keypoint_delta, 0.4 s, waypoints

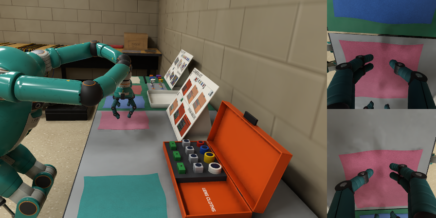R -174 456 1159, -1 100 0, -99 -1 -13, 36, tips 0 -27 146, 12 26 147, -12 26 147. L -199 455 1331, -1 100 0, 99 1 14, 36, tips 0 27 146, 12 -26 147, -12 -26 147. Base. Camera 518, 2 34 94, 100 -5 0

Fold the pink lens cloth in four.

R503545500500500500501500499t500500500i500500500m500500500 L501543501501501498501501498t500500500i500500499m500500499 B500500500
